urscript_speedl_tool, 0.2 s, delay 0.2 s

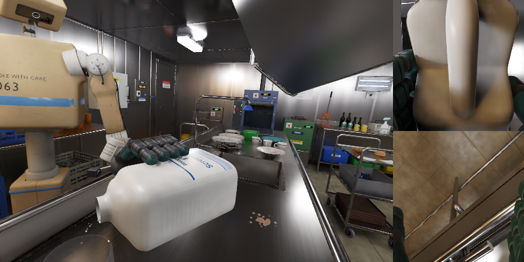R -653 212 124, 0 100 0, 92 0 39, 156, tips 0 -96 181, 43 93 184, 14 93 184, -14 93 184, -43 93 184. L -58 189 396, 71 0 -70, 3 100 2, 111, tips 0 75 179, 43 -62 184, 14 -62 184, -14 -62 184, -43 -62 184. Camera 419, 1 18 98, 100 -6 0

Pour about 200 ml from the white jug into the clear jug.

speedl(in_tool([0.000, 0.000, 0.000, 0.00, 0.00, 0.00]), a=5) # right
rq_move(0) # right
set_thumb([0.000, 0.000, 0.000]) # right
set_index([0.000, 0.000, 0.000]) # right
set_middle([0.000, 0.000, 0.000]) # right
set_ring([0.000, 0.000, 0.000]) # right
set_little([0.000, 0.000, 0.000]) # right
speedl(in_tool([0.000, 0.000, 0.000, 0.00, 0.00, 0.00]), a=5) # left
rq_move(99) # left
set_thumb([0.000, 0.000, 0.000]) # left
set_index([0.000, 0.000, 0.000]) # left
set_middle([0.000, 0.000, 0.000]) # left
set_ring([0.000, 0.000, 0.000]) # left
set_little([0.000, 0.000, 0.000]) # left
